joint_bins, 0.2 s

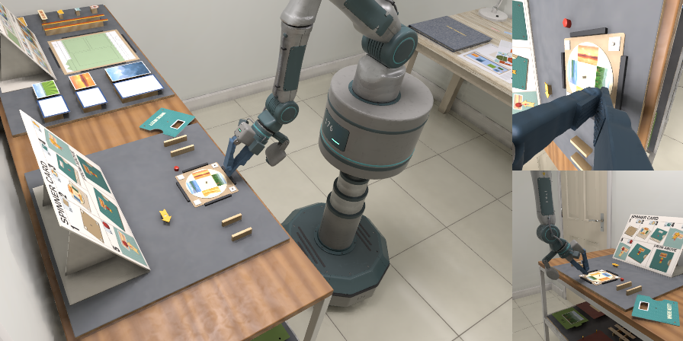R joints -7 46 131 5 -39 -79, 575 57 54, 66 3 -75, -74 15 -65, 0. Torso joints 255. Base. Camera 940 913 933, -35 -64 -68, -91 41 7

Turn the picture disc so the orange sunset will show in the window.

127 121 104 139 200 143 0 128 128 128 128
